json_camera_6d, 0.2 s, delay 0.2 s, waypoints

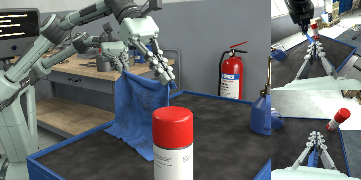R 68 -32 627, 45 82 -36, -81 20 -55, 2. L -36 -65 784, 24 45 -86, -97 11 -21, 2. Camera 331, -6 -96 -27
{"right": {"position": [0.068, -0.032, 0.627], "rotation": [0.376, -0.537, -0.755, -0.812, 0.202, -0.548], "gripper": 0.002}, "left": {"position": [-0.036, -0.065, 0.784], "rotation": [-0.005, -0.887, -0.463, -0.972, 0.114, -0.207], "gripper": 0.002}}

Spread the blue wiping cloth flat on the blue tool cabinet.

{"right": {"position": [0.094, -0.012, 0.651], "rotation": [0.353, -0.571, -0.741, -0.814, 0.203, -0.544], "gripper": 0.000}, "left": {"position": [-0.011, -0.046, 0.806], "rotation": [-0.006, -0.885, -0.466, -0.971, 0.116, -0.208], "gripper": 0.005}}
